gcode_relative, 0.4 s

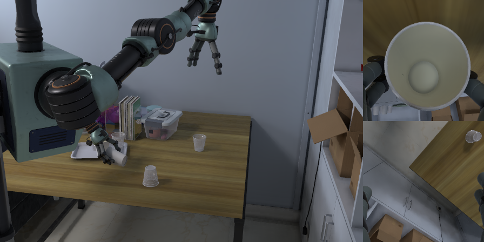R 623 9 564, 0 0 -100, 0 100 0, 126, tips 0 -75 146, 12 74 147, -12 74 147. L 491 469 80, 40 -47 -79, 84 53 11, 58, tips 0 41 145, 12 -35 146, -12 -34 146. Camera -225 -1078 851, 54 77 -33, 82 -56 2

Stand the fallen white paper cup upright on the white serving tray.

T2 G91 G1 X-5.9 Y3.4 Z10.7 A3.9 B-4.3 C-4.4 S42.9
